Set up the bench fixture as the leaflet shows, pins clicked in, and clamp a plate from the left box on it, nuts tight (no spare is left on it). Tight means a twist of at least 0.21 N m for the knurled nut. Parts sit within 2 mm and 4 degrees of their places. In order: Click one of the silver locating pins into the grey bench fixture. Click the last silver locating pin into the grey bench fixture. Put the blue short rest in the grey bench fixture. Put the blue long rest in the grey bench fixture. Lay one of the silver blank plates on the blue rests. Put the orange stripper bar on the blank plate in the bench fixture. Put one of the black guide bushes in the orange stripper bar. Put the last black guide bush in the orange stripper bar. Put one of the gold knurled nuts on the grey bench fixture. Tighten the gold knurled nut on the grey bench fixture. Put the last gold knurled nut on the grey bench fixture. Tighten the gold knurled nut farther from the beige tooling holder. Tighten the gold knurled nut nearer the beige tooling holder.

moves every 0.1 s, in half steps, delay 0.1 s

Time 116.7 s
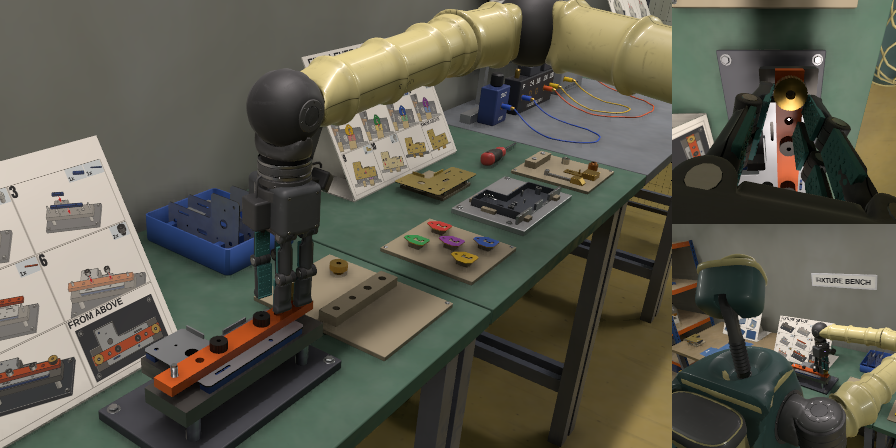C525 R490619459500600500558500419031e577549540

R546498526
R546498526
R529500523500500498500
R507500515
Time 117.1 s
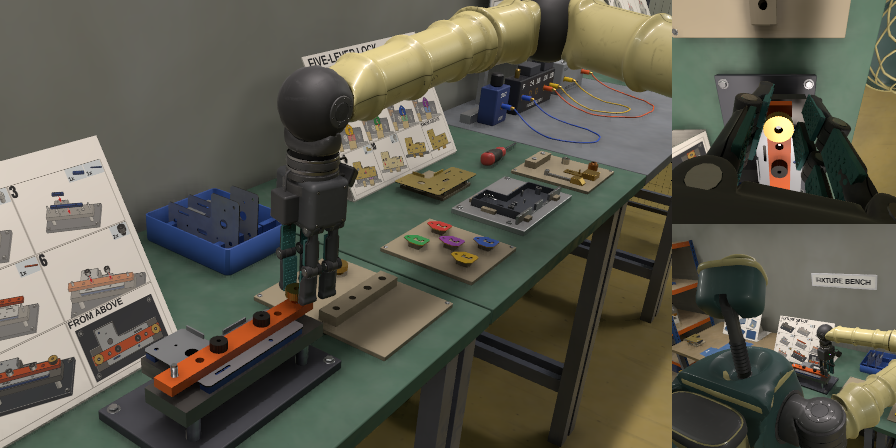C525 R498619465500600500558500419031e586549545

R482500499e489508494
R462500481
R454500472
R452498473
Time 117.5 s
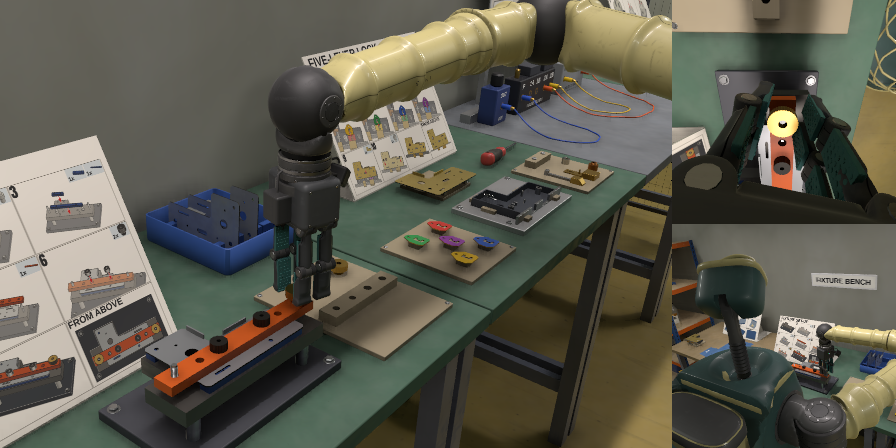C525 R492620462501600500559499419032e580550542

R471498477
R493498483
R518500501
R536500517
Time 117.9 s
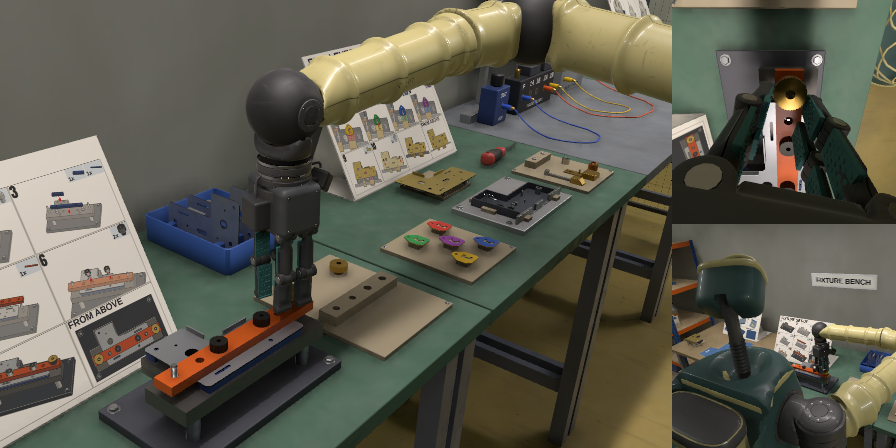C525 R490619459501600500558500419032e577549540

R548500525e542506527
R548500525e546508530
R529500523
R507498515
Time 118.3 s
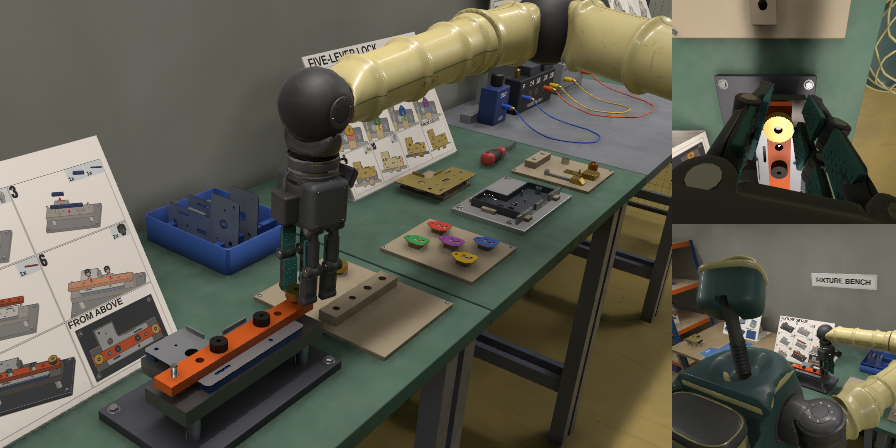C525 R498620465500600500558500419031e586550545

R481500498
R464500481
R452500475
R452500473
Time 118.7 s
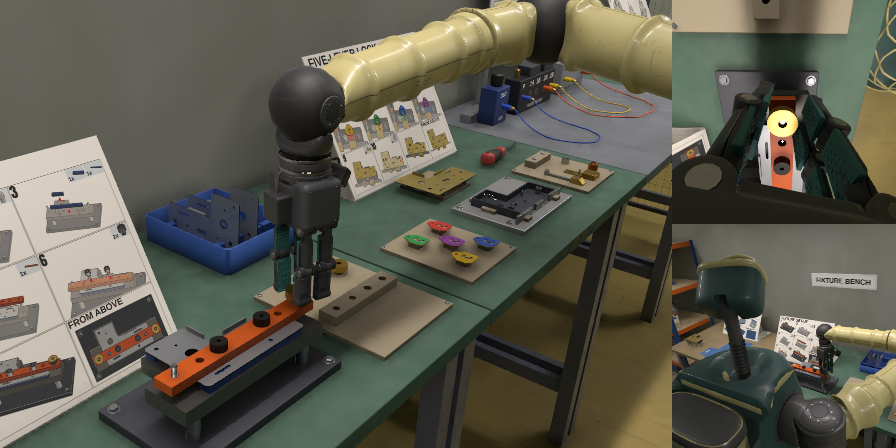C525 R492620462501600500559499419032e580549542

R471498477
R493498485
R518498501e512504508
R536500516e530506521
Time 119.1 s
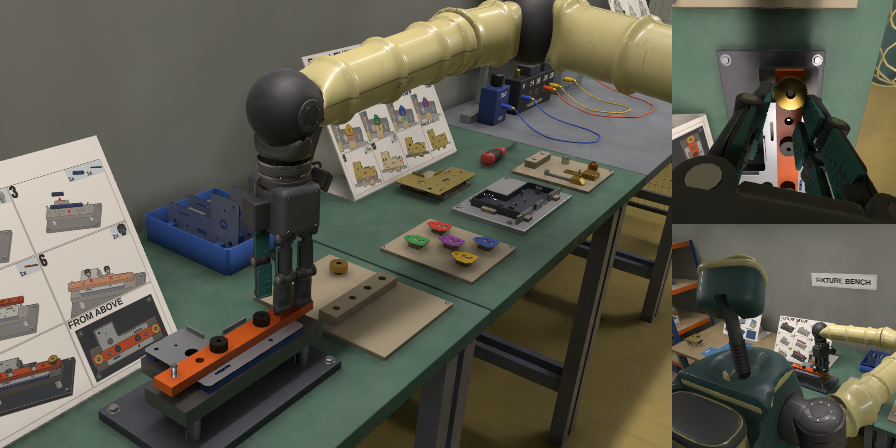C525 R490619459501600500558500419031e577549540

R546500526e542504527
R548500527
R529500523
R507500515
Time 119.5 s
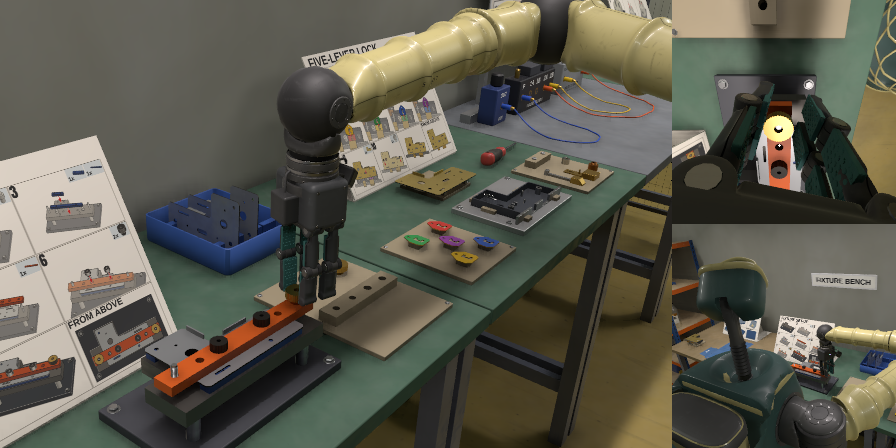C525 R498619465500600500558500419031e586550545

R482500499
R464500482
R454500474
R452500473
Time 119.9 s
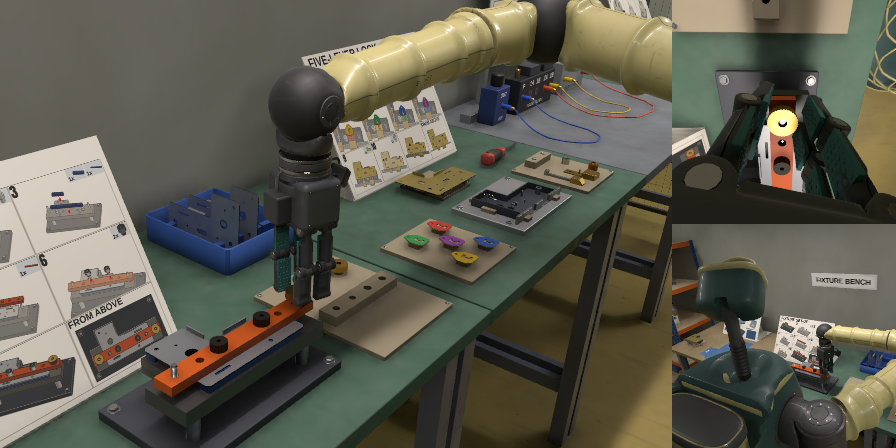C525 R492620462501600500559499419032e580549542

R471500475
R493500483
R518500501e514508511
R538498517
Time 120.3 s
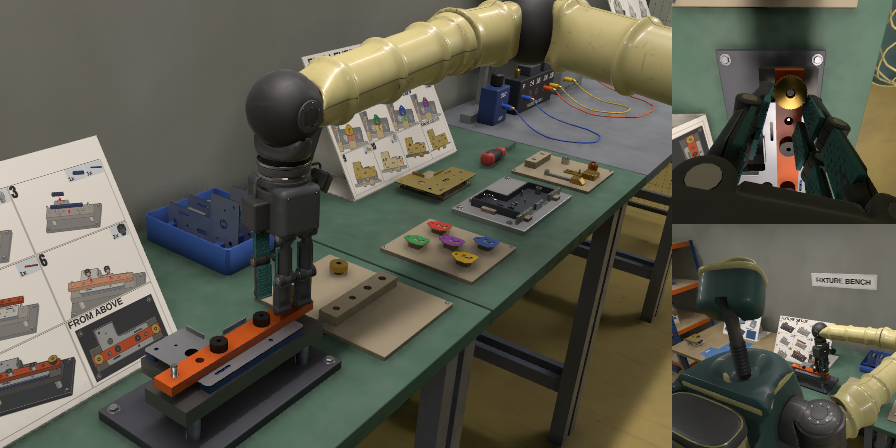C525 R490620459501600500558500419032e577550540

R548500525
R546500526
R529498523
R507498515
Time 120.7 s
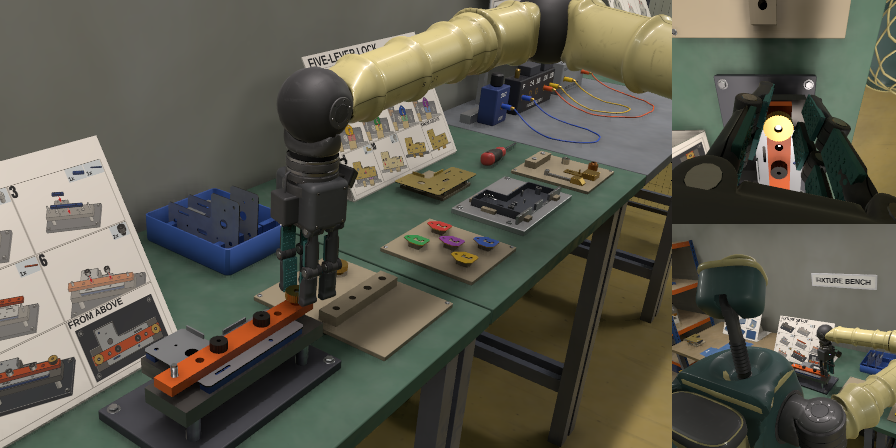C525 R498620465500600500558500419031e586549545

R482498499
R462500481
R454500472
R454500472e458508473
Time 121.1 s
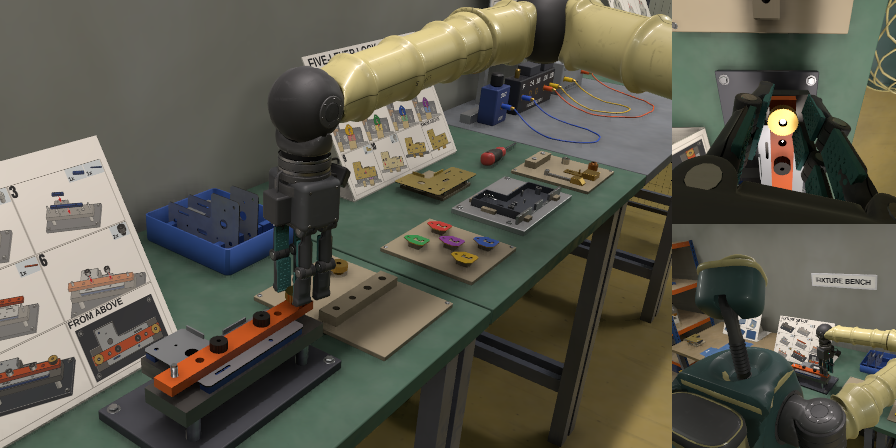C525 R492620461501600500559499419032e580549542

R471500477e470506479
R493500483e491500494
R518500499
R536496517
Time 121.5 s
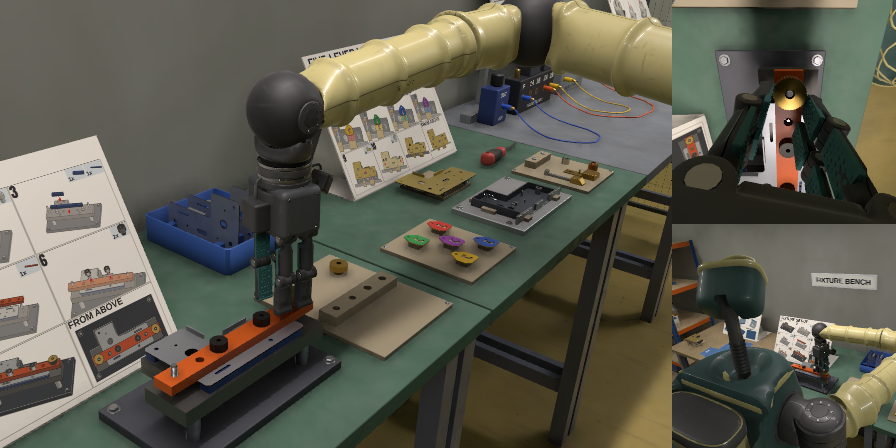C525 R490620459501600500558500419032e577550540

R548496525
R548498527
R529498523
R507500515
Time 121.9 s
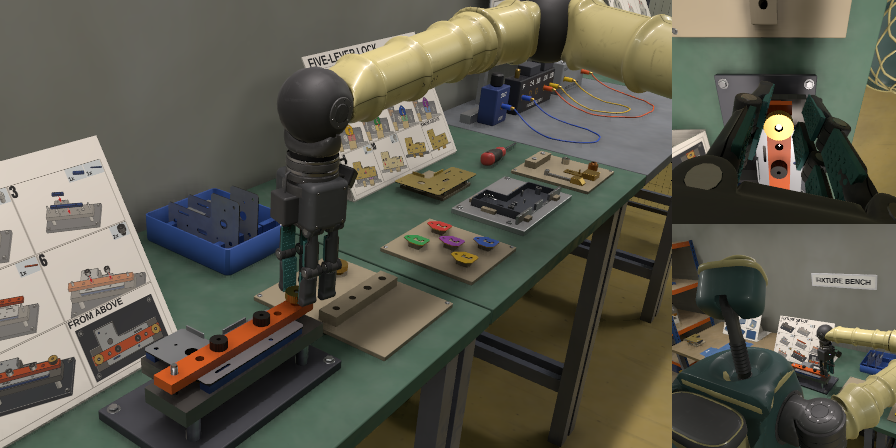C525 R498620465500600500558500419031e586549545

R484502499
R464504482500500498506e470508483
R470504481e468510480
R488504488
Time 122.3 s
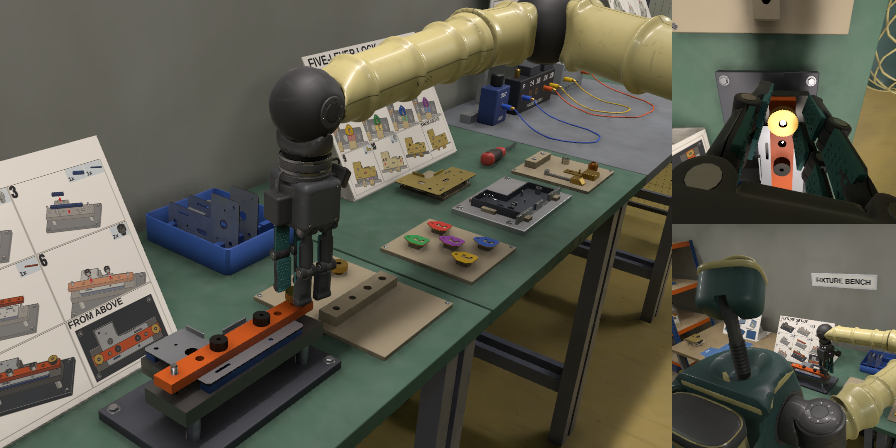C525 R493620463501600500559499419037e581550543

R503500493
hold
R500500498
hold
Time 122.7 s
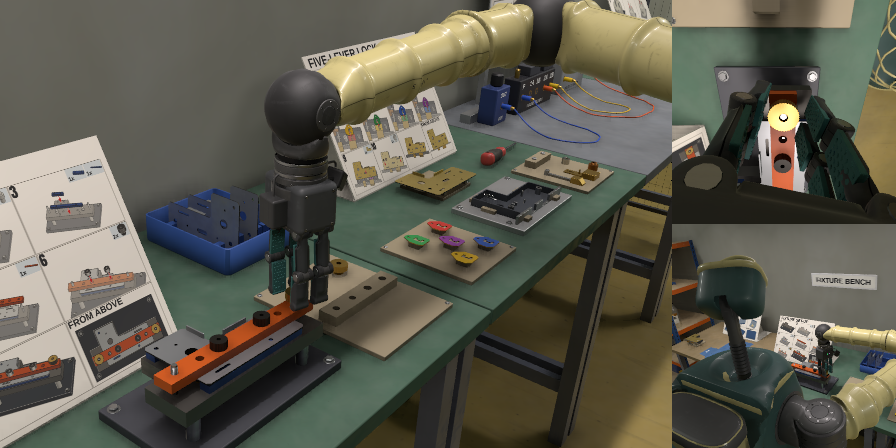C525 R493620462501600500558499419037e581550542

hold
hold
R500500500
R500500500500500500509
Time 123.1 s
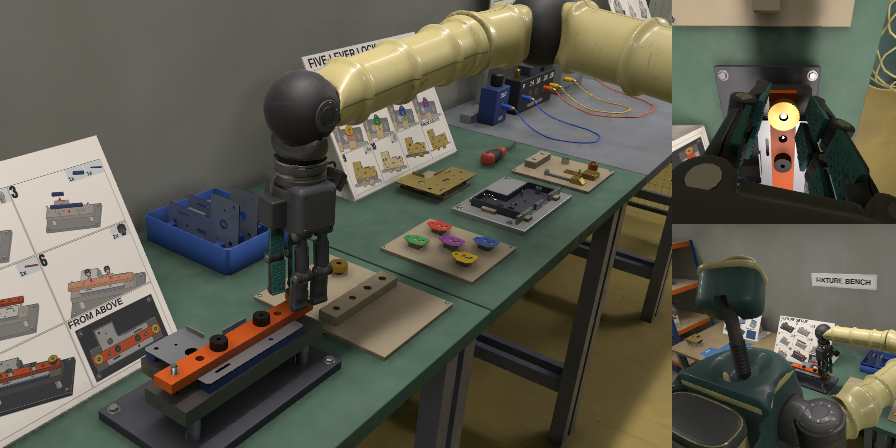C525 R493620462501600500558499419037e581550542

R500488500
R500474502500498500500
R502458512500490500500
R507450525500480500500
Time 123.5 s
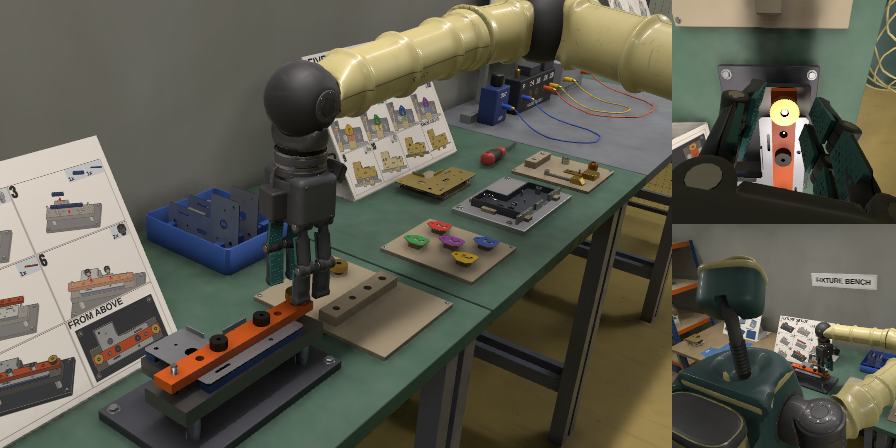C525 R493615463501600500561499421046e582547543

R514464552500472500500
R521488575500468500500e557504534
R524510591500466500500
R524524593500466500500
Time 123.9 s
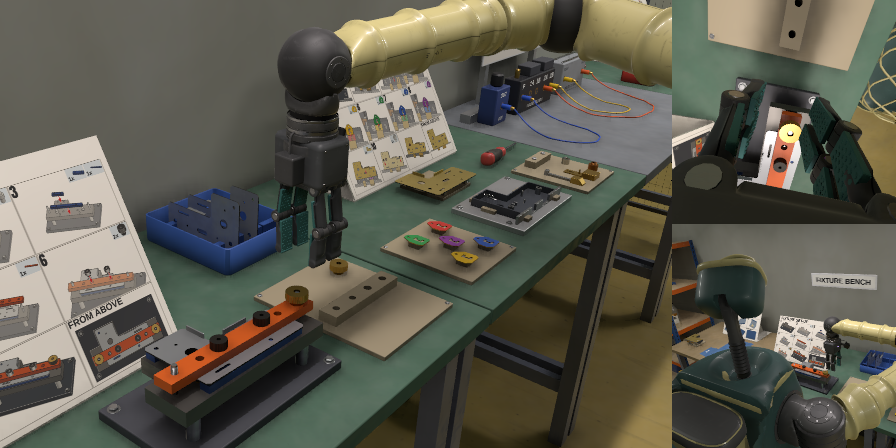C525 R498611478500600500578500437046e593546549

R522530592500466500500
R522532592502464500500
R524534591502464500500e562522525
R523536589500466500500
